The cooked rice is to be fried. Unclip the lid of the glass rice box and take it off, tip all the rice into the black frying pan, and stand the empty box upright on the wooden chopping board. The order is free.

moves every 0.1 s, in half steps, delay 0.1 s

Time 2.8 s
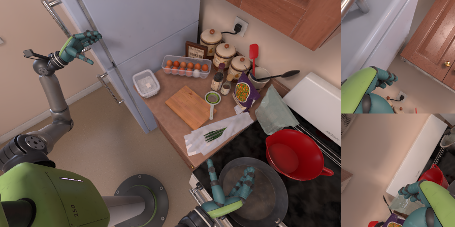C563 R532621265518497598598513483096t515488623i521606624m504606625r487607622l472604602e493696182 L415609378598510483480538410096t515512623i521394624m504394625r487393622l472396602e340690333

hold
Lt500501499i500498499
Lt500508497i500491496m500495498r500498499
Lt499515492i500484491m500490494r500492495l499495497
Lt501521487i500478485m500481487r500485490l499489492
Lt502518486m500481486r500482488l498482484
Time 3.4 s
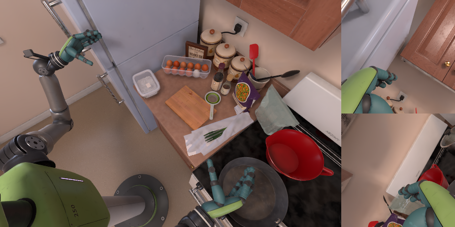C563 R532621265518497598598513483096t515488623i521606624m504606625r487607622l472604602e493696182 L415609378598510483480538410096t515519620i521389622m504390623r487391620l472395602e340690333

Lt499510491i500489489r500488491l499486487
Lt499505495m500493494r500492494
Lt499501497r500494495l499496495
Lt500501499l499497496
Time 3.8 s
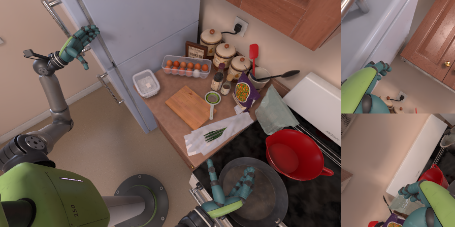C563 R532621265518497598598513483096t515488623i521606624m504606625r487607622l472604602e493696182 L415609378598510483480538410096t515536607i521371608m504371610r487374608l470378587e340690333

Rm500498500
Ri498500500m500481499r500489501l500498501
Ri496500500m500456485r500458494l502476507
Ri495500500m502444462r502436467l506446496
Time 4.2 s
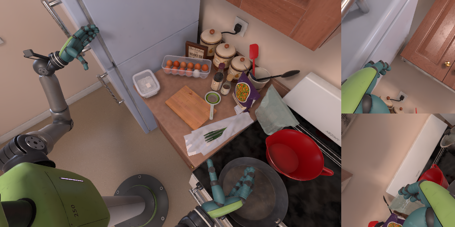C563 R532621265518497598598513483096t515488623i521606624m504602625r487605622l472604602e493696182 L415609378598510483480538410096t515537607i521370607m504370608r487369605l470377586e340690333

Ri496500500m502457456r503447447l507438468
Rm502480467r502475452l504460454
Rm501495486
Rm500499493l501500485
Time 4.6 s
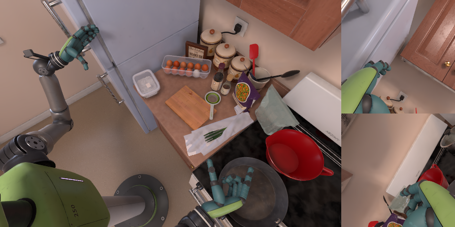C563 R532621265518497598598513483072t515488623i516605624m506544582r490539574l478538578e493696182 L415609378598510483480538410096t515537607i521370607m504370608r487369605l470377585e340690333

Ri500497501m500500495r500500498l501500494 Lt500499500i500501500r500501500
R484516522497494487500t500506501i500489501l501500496 L505512503508502506500
R459542557490488467500t500511502i500484500 L518532508519504515500r500501501l500499499
R444558578485482455500t500512501i500486496e455526478 L523546512527506522500t500498501i500501500m500501500
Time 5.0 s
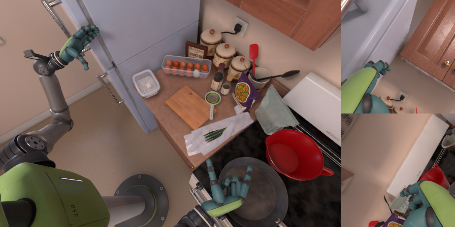C563 R529624269515498599599506486065t515491624i515598625m506543574r490540567l479539560e489698180 L416611378597515482478542412096t515536606i521371607m504370608r487370605l470376585e339690333

R440560584483480454500t500511499e465518478 L525548510528506523500t500495504i500503502m500502501r500501501l501500500
R438562584484480451500t500510494i500496494e474514485 L525548510528506523500t500498501i500500501m500501500l500500501
R436562585484480451500t500508498i500494497r500500499e480510496 L526548512528506523500t500494504i500503502m500502501r500501501
R438562584485480452500t500518501i501482495m500500498r500500497l500500498e493506504 L526548512528508523500t500501499i500498499m500499500
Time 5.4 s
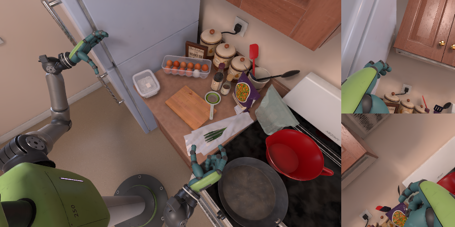C563 R517636285503506600597474499046t515504623i516587621m506543574r490540567l479539560e484701178 L421621380593532483467553422096t515533609i521373608m504371609r487371606l470376585e338689333

R440560584485480452500t500498500i499501499m500500501r500500499l501500500e502500511 L525548510528506523500t500495504i500503501m500501501r500501501l501500500
R439560582485480452500t500502497i499502500m500500501e513496521 L525548510528506523500t500502499i500500501m500501502l500500499
R438560584485480452500t501509498i501495499m500500499r500501499l500500499 L526548509528506523500t500497503i500502502m500502501r500502501l501500500
R440558584483480454500t500495498i500504500m500501500r500500501l500500501 L526546509528506523500t500490506i500506504m500504502r500501501l500500499
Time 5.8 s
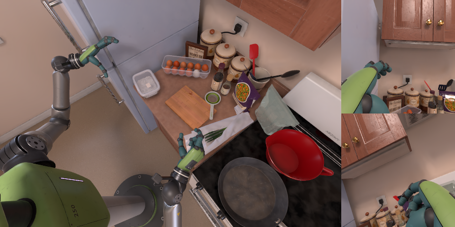C563 R504650304493520598580442517037t516511622i515581618m506543574r490540565l479539559e484702181 L426633382585551487453562437096t515530611i521374609m504372610r487372607l470378587e337688334

R439558585482480452500t500498498i500502500m501500500 L526548509528506523500t500501500i500499500m500500501r500501501l500500499
R439558585484480451500t497492496i499510501m500500501l500500501 L526548509528506523500t500498501i500502501m500502501r500501501
R439558585484480451500 L526548509528506523500t500507497i500498500m500500502l500499499
R439560585485480452500t500498498e541468565 L528550510528506523500t500501500i500501501m500501500r500501501
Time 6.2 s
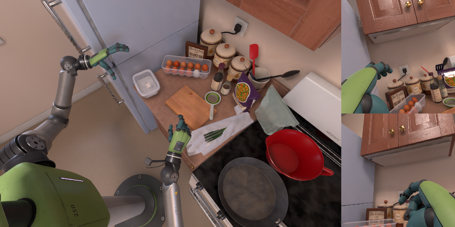C563 R490663322489535593550421535038t515510619i515583618m507544574r490540566l479539560e489700191 L432644384574567496439564454096t515528613i521375611m504373611r487373608l471380590e335685336

R437558586485480452500 L526550509528506523500t500495503i500503502m500502501r500501501l500499499
R439558585482482452500 L526550509530506525500t501500500i500501501m500501501r500501501
R436558585482482452500 L526550509528506523500t500502499
R455544564487486464500 L519536507522504516500i500498499
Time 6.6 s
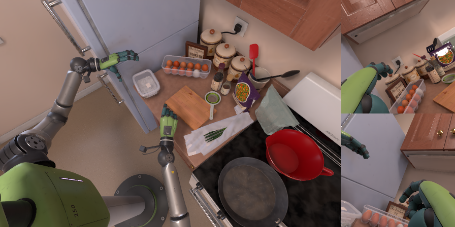C563 R476677341492550586514415550041t515509617i515585618m506544574r490540566l478539560e497693206 L437655387561579509426560471096t515526614i521378613m504376612r488374609l471379588e335682338

R483516526494494484500 L507514502
R498500504
L502500499500500500500
hold
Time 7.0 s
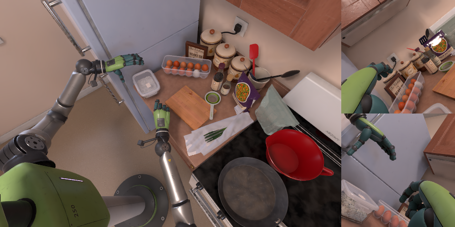C563 R471683349496556583497417556041t515509617i515585618m506544574r490540566l478539560e500688215 L439660388555582515421558478096t515530612i521376612m504375613r488375609l471379589e335682339

hold
Le519516494
Le545536487
L500500500e564546482
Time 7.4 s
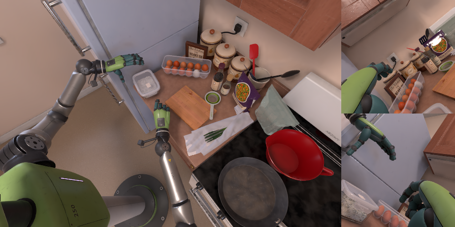C563 R471683349496556583497417556041t515509617i515585618m506544574r490540566l478539560e500688215 L440660388555582515421557478096t515530612i521376612m504375613r488375609l471379589e337683339

Le571544481
Le574538481
Le576532481
L500502500e579528481
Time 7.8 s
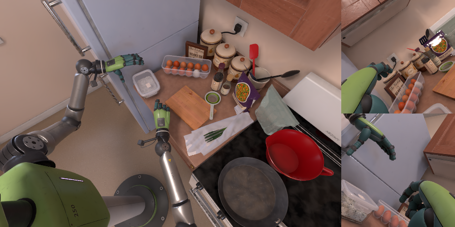C563 R471683349496556583497417556041t515509617i515585618m506544574r490540566l478539560e500688215 L440660388556582515421558478096t515530612i521376612m504375613r488375609l471379589e352693334

Le576522481
Le553512488
hold
hold
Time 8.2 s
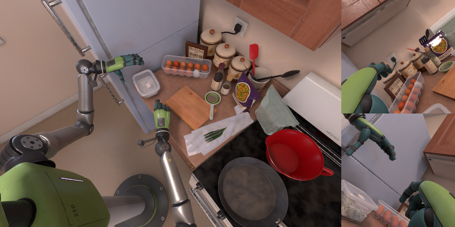C563 R471683349496556583497417556041t515509617i515585618m506544574r490540566l478539560e500688215 L440660388556582515421558478096t515530612i521376612m504375613r488375609l471379589e367697330

R489512542504498502500 L503506503498498507500
R479522582508498501500 L509516508495496512500t500501499l500499499
R473526600508498501500 L516532518490492522500
R478524588508498501500 L526546520486490533500t500502499i500499499m500499499r500499499
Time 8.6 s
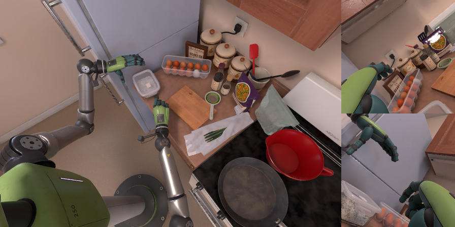C563 R468685358494553584496415553041t515509617i515585618m506544574r490540566l478539560e493691223 L440662389551585515419553476096t515531612i521376612m504375613r488375609l471379589e367696331

R485518553 L534558526484488543500t500501499e520468538
R493508519 L536566532481484548500t500501499i500498499m500498499r500498499l500499499
L539568532481484548500i500499499m500499499r500499499
L535564531483484544500
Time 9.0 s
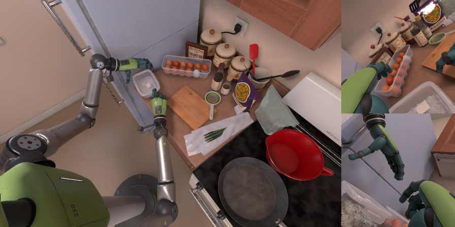C563 R465688370493550586496413550041t515509617i515585618m506544574r490540566l478539560e480694233 L446675394522597507410523464096t515532611i521375611m504374612r488374608l470378588e371690339

L520540520490490528500
L507512505498496510500
L500500500501500502500
hold
